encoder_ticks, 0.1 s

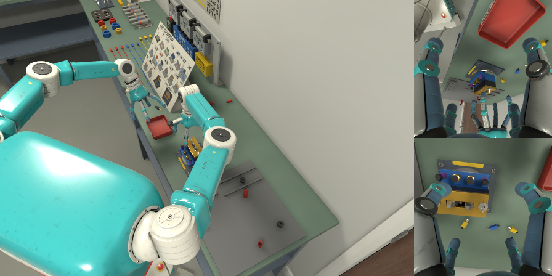R joints 78 16 -72 51 81 -83 38, 554 -67 137, -2 0 -100, 98 19 -1, 110, tips 0 -62 123, 62 0 124, 0 62 124, -62 0 123. L joints 80 37 -87 58 -58 66 61, 567 137 168, -8 -44 -90, 81 49 -32, 126, tips 0 73 123, 73 0 123, 0 -73 123, -73 0 123. Torso joints 580. Base. Camera -145 -409 1057, 59 22 -77, 39 -92 3
2935,2231,1226,2624,2971,1101,2476,110,0,-62,123,62,0,124,0,62,124,-62,0,123,2961,2470,1062,2703,1393,2794,2739,126,0,73,123,73,0,123,0,-73,123,-73,0,123,580,0,0,2048

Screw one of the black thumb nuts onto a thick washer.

2921,2291,1229,2711,2971,1090,2450,95,0,-56,123,51,0,124,0,51,124,-50,0,123,2962,2469,1062,2704,1393,2794,2739,126,0,73,123,73,0,123,0,-73,123,-73,0,123,580,0,0,2048
